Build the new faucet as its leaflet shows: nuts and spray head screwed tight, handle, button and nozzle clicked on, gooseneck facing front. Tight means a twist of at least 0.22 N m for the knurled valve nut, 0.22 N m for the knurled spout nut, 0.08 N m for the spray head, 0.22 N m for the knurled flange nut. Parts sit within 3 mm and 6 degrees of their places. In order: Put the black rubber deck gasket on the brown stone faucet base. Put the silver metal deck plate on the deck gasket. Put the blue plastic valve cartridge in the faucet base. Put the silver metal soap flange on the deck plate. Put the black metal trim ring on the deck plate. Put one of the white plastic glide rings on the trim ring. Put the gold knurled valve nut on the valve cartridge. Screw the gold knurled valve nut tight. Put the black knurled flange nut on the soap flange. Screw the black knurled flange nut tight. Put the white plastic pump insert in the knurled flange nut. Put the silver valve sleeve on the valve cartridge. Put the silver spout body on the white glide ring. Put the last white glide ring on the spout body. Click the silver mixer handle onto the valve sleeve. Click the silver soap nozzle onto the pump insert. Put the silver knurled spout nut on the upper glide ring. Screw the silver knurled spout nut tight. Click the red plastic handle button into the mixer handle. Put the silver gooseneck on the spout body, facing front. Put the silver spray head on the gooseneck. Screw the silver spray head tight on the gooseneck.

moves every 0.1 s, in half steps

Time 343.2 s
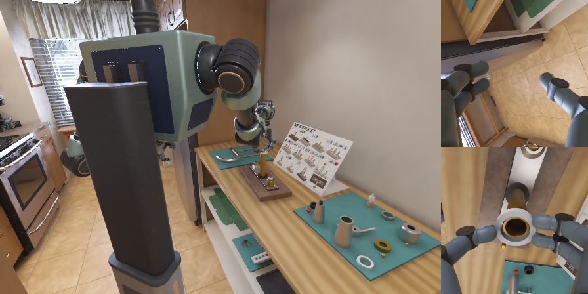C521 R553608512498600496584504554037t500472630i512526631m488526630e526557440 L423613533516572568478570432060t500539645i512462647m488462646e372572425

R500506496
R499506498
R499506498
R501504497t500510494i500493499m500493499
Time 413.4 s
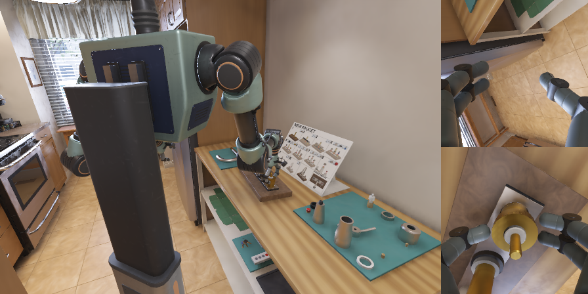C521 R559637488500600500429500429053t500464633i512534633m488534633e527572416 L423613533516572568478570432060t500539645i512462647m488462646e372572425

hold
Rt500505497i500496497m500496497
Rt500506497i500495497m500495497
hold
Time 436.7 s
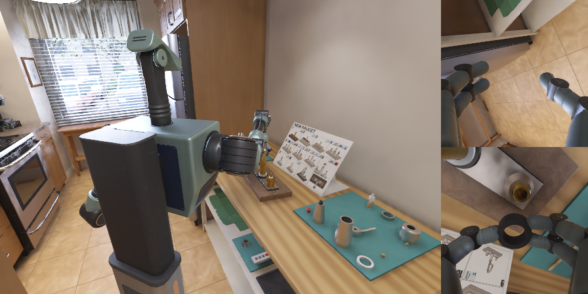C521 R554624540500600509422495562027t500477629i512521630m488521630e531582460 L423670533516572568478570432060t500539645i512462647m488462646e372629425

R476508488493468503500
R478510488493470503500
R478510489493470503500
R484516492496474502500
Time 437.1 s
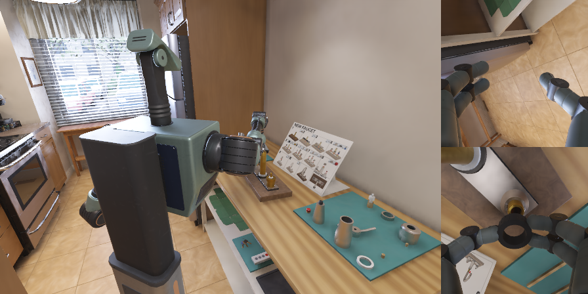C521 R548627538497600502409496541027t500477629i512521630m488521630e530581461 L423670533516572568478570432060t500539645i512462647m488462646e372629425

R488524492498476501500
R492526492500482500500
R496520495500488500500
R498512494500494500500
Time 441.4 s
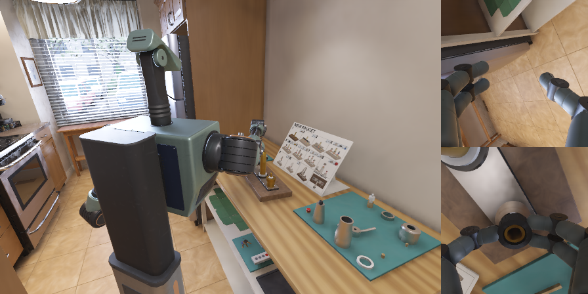C521 R547638537497600500404497526027t500477629i512521630m488521630e529583460 L423671533516572568478570432060t500539645i512462647m488462646e372629425

hold
hold
hold
R500498496500516500500t500507498i500491496
R500498496500532500500
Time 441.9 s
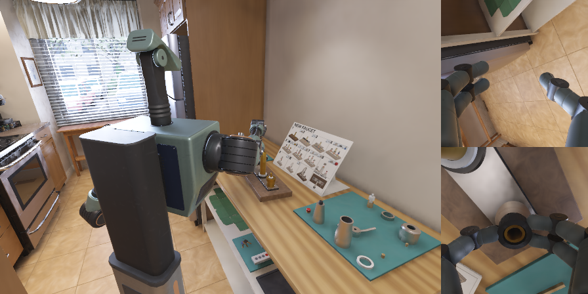C521 R547638537497600500406497534027t500477629i512521630m488521630e529583460 L423670533516572568478570432060t500539645i512462647m488462646e372629425

R500500496500540500500
R502500495500542500500
R502500495500542500500t500506498i500492496m500492496
R500500496500542500500
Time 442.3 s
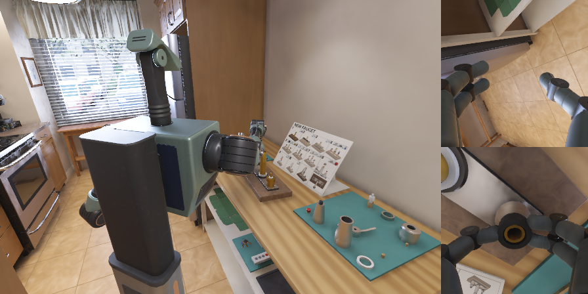C521 R547638538497600501420497559027t500476629i512521630m488521630e529585460 L423670533516572568478570432060t500539645i512462647m488462646e372629425

R500500496500540500500
R502500495500540500500
R502500495500540500500
R502500495500542500500
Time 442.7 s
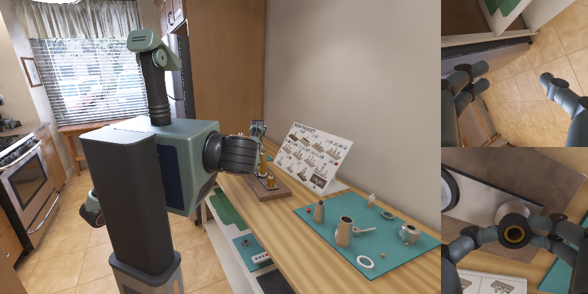C521 R547638538498600501441498580027t500476629i512521630m488521630e529586460 L423671533516572568478570432060t500539645i512462647m488462646e372629425

R502500495500542500500
R502500495500540500500
R502500495500542500500
R502500495500542500500
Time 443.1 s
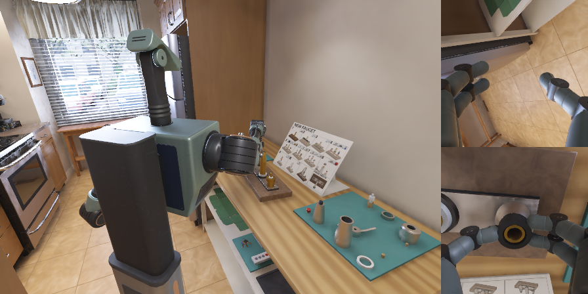C521 R547638538498600502467498594027t500476629i512521630m488521630e528587459 L423670533516572568478570432060t500539645i512462647m488462646e372629425

R502500495500542500500
R502500495500540500500
R502500495500540500500
R502500495500542500500
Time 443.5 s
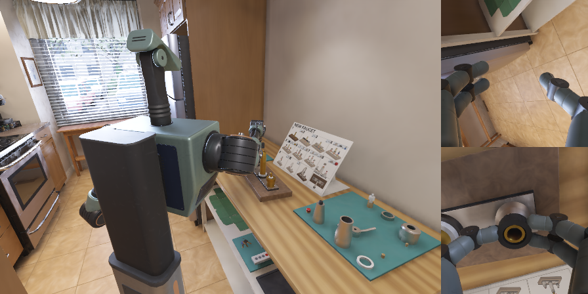C521 R547638538499600502496498600027t500476629i512521630m488521630e528587459 L423670533516572568478570432060t500539645i512462647m488462646e372629425

R502500495500542500500
R502500495500540500500
R502500495500540500500
R501500493500540500500
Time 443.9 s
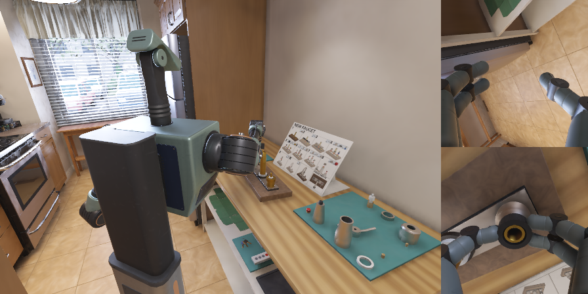C521 R547638538500600503521498598027t500476629i512521630m488521630e527588459 L423670533516572568478570432060t500539645i512462647m488462646e372629425

R502500495500542500500
R502500495500542500500
R502500495500540500500
R501500493501540502500
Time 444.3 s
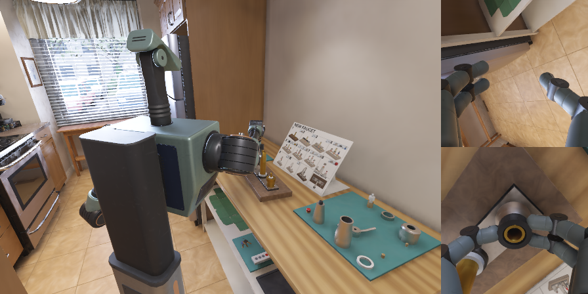C521 R547638538501600503552497585027t500476629i512521630m488521630e527588459 L423670533516572568478570432060t500539645i512462647m488462646e372629425

R501500493501540502500
R501500493500542500500
R501502493500542500500
R500502494500542500500
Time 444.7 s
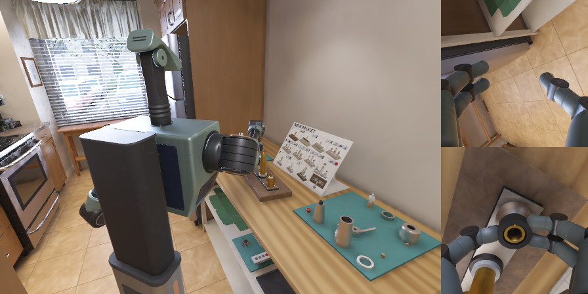C521 R547638538501600503575497566027t500476629i512521630m488521630e527589459 L423670533516572568478570432060t500539645i512462647m488462646e372629425

R500502494500540500500
R500502496498540501500
R500502494498540501500
R500500494500540500500
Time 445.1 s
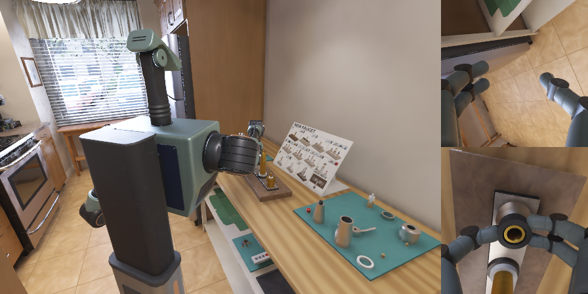C521 R548638538502600502591497541027t500476629i512521630m488521630e527587459 L423670533516572568478570432060t500539645i512462647m488462646e372629425

R500502494500542500500
R500502496500542500500
R500502496500540500500
R500502496501540502500
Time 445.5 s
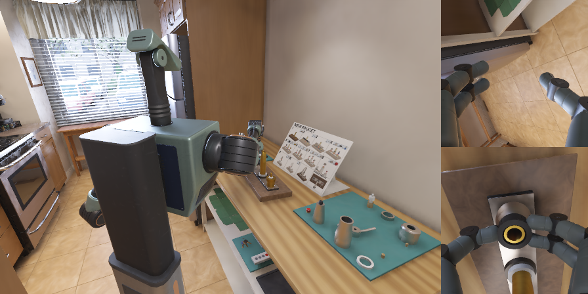C521 R548638538503600501599497513027t500476629i512520630m488521630e527587460 L423670533516572568478570432060t500539645i512462647m488462646e372629425

R498502496501542502500
R498502496500540500500
R498502494500540500500
R500502496500542500500
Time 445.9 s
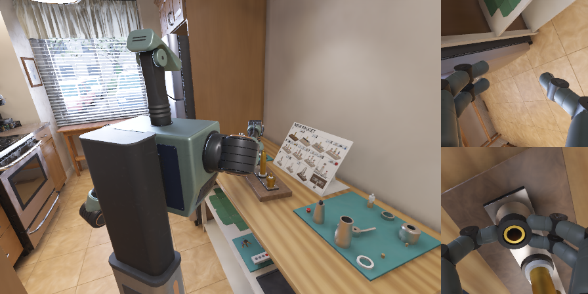C521 R548638538503600501599497484027t500476629i512520630m488521630e527586460 L423670533516572568478570432060t500539645i512462647m488462646e372629425

R500502496500542500500
R500502496500542500500
R500502496500540500500
R500502496500540500500
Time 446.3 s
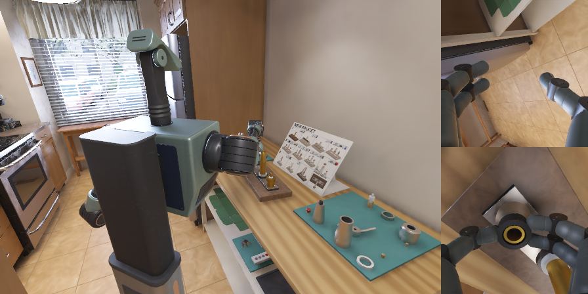C521 R548638538503600500589497455027t500476629i512520630m488520630e527585460 L423670533516572568478570432060t500539645i512462647m488462646e372629425

R500502496500540500500
R498504496501540502500
R498502496501540502500
R498502496500542500500
